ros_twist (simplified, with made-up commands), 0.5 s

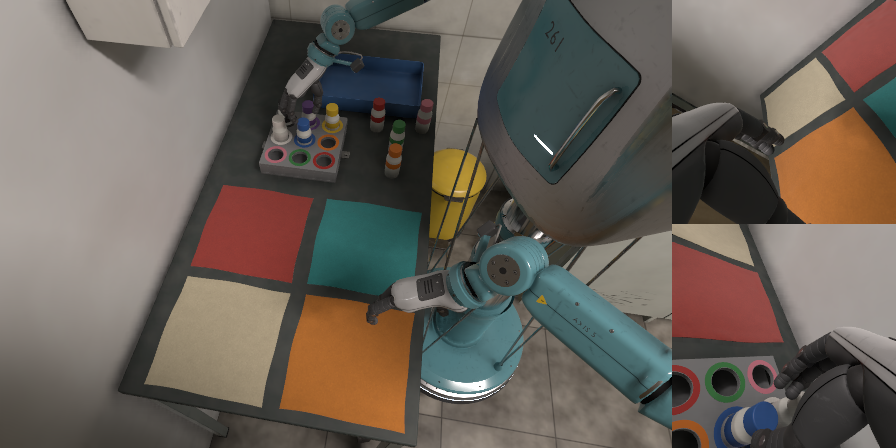R 414 -401 138, 0 0 -100, 95 32 0, 43, tips 15 18 124, 21 76 125, 4 76 125. L 334 170 203, 0 0 -100, -98 19 0, 96, tips 15 12 123, 21 -106 124, 4 -106 125. Base. Camera 506 400 885, -11 -53 -84, -98 21 0

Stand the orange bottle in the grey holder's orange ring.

right_twist: {linear: {x: -0.159, y: 0.099, z: 0.025}, angular: {x: -0.01, y: -0.01, z: -0.21}}
right_gripper: {position: 0.044}
right_thumb: {thumb_x: 0.000, thumb_y: 0.000, thumb_z: 0.000}
right_index: {index_x: 0.000, index_y: 0.000, index_z: 0.000}
right_middle: {middle_x: 0.000, middle_y: 0.000, middle_z: 0.000}
left_twist: {linear: {x: 0.000, y: 0.000, z: 0.000}, angular: {x: 0.00, y: 0.00, z: 0.00}}
left_gripper: {position: 0.096}
left_thumb: {thumb_x: 0.000, thumb_y: 0.000, thumb_z: 0.000}
left_index: {index_x: 0.000, index_y: 0.000, index_z: 0.000}
left_middle: {middle_x: 0.000, middle_y: 0.000, middle_z: 0.000}
cmd_vel: {linear: {x: 0.000, y: 0.000}, angular: {z: 0.000}}
